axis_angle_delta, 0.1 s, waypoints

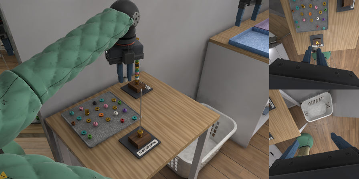R 594 -441 363, 0 0 -100, 0 -100 0, 110. L 635 166 283, 0 0 -100, -26 -96 0, 19. Base. Camera 106 528 712, 64 -49 -60, -60 -80 1

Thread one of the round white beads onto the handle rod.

right position: 0.0 0.0 0.0; rotation: -0.50 -0.86 -0.05 0.1
left position: -4.5 -1.7 1.7; rotation: 0.14 0.19 0.97 1.6; gripper: 1.6
base: 0.0 0.0 0.0
